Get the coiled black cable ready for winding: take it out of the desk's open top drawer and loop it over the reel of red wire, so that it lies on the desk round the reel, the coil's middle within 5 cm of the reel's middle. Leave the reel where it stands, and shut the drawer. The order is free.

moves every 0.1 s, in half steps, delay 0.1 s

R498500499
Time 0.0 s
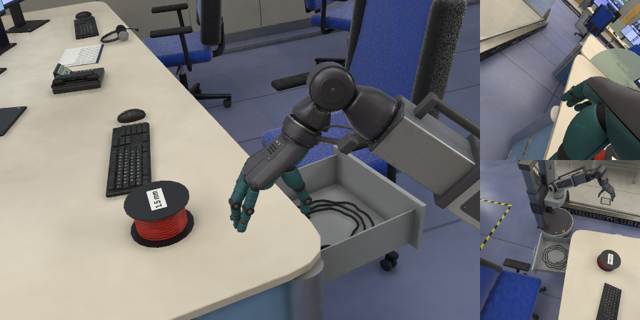C532 R501628407500600500405500470093t515490622i521603619m504605623r487605619l472601598e547593415

Rm500499500
Ri498500500m500485501r500493502l500498501
Ri496500500m500461494r500464501l501481507
Ri495500500m501443477r501442485l504457503
Rm502451466r503441464l509441481
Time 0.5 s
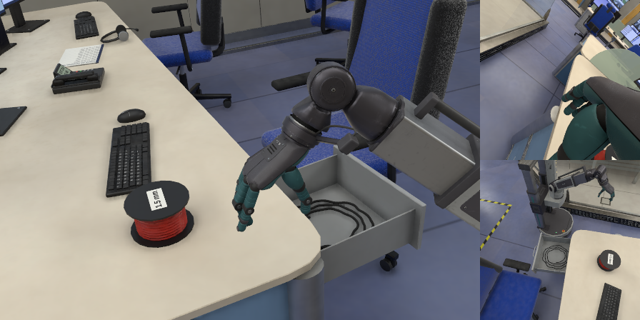C532 R501628407500600500405500470079t515490622i517603619m504564616r487568620l473580605e547593415

Rm502473472r504464462l509454467
Rm501490485r503486474
Rm501497494l503494489
Rr500499494l502498495
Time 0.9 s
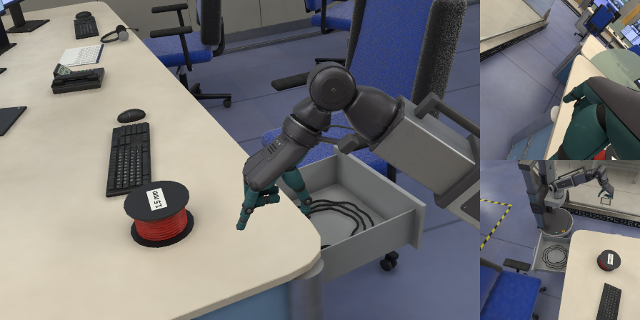C532 R501628407500600500405500470065t515490622i516603619m506537588r491532581l481534574e547593415

R503508515500506500500t500504500i500497501r500499497l501499497
R510518537500518500500t500508500i499494502
R518530559500528500500t500510500i499491502
R523536572500532500500t500510499i499490502
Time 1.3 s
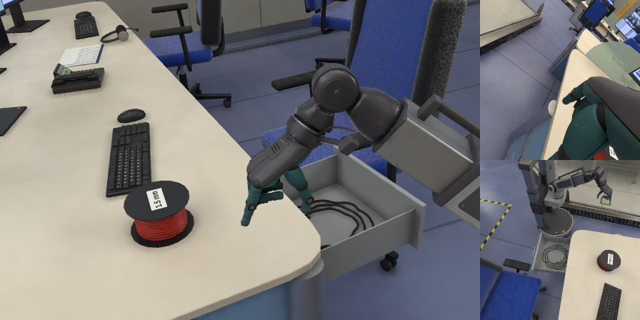C532 R504632414500600500402500481054t515498622i515597620m507536587r492531578l481532571e550596418

R527538580500536500500t500509496i500491498
R527538580501538498500t500511489i500491493
R525538579501538498500t500510487i500491487
R525538579503538500500t501509491i501493491
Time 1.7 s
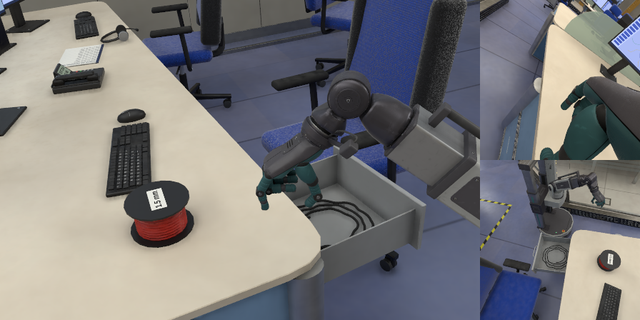C532 R510640431500600499400500508033t515512612i515584614m507536587r492531578l481532571e558603426

R526538582503538500500t500509500i501489496m500499498r500500498l501500498
R526538582503538500500t500501498i500500498m499500500r500500499l501500500
R527540580503538500500t499499499i500500498
R527540580503538500500t501510496i502489497m500499498r500499498l501500498
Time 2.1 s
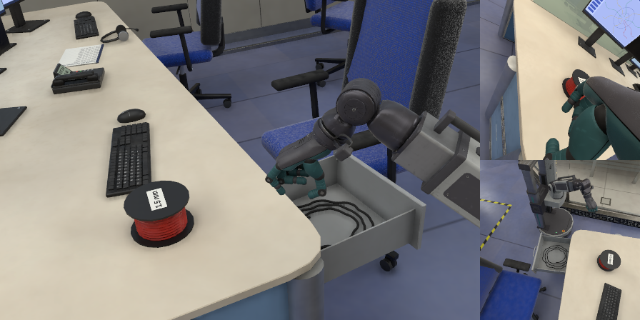C532 R516648449499600500406499535026t515517609i516579609m506536587r492531578l482532570e563611433

R525538579501536498500t500498499i500501498m501500500r500500501l501500500
R524538580501538498500t500501499i500498498r499500500
R524538580503538500500t501498498i500503498m500501502r500500501
R525538579503536500500t501498499i500503498
